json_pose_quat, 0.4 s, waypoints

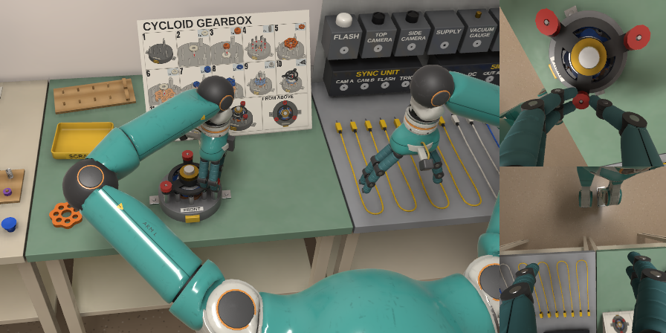R 347 -136 205, 0 0 -100, 0 100 0, 126, tips 0 -75 146, 12 74 147, -12 74 147. L 492 221 89, -3 2 -100, 91 -41 -3, 16, tips 0 17 145, 12 -16 146, -12 -17 146. Base. Camera -418 302 1081, 68 -12 -72, -13 -99 4
{"right": {"position": [0.347, -0.136, 0.205], "rotation": [0.000, 0.000, -1.000, 0.000], "gripper": 0.126, "thumb": [0.000, -0.075, 0.146], "index": [0.012, 0.074, 0.147], "middle": [-0.012, 0.074, 0.147]}, "left": {"position": [0.492, 0.221, 0.089], "rotation": [0.015, -0.839, -0.544, 0.007], "gripper": 0.016, "thumb": [0.000, 0.017, 0.145], "index": [0.012, -0.016, 0.146], "middle": [-0.012, -0.017, 0.146]}, "base": [0.000, 0.000, 0.000]}

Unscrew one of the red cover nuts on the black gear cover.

{"right": {"position": [0.346, -0.136, 0.205]}, "left": {"position": [0.491, 0.222, 0.090], "rotation": [0.009, -0.505, -0.863, 0.013], "gripper": 0.001, "thumb": [0.000, 0.001, 0.138], "index": [0.012, -0.005, 0.142], "middle": [-0.012, -0.007, 0.143]}}
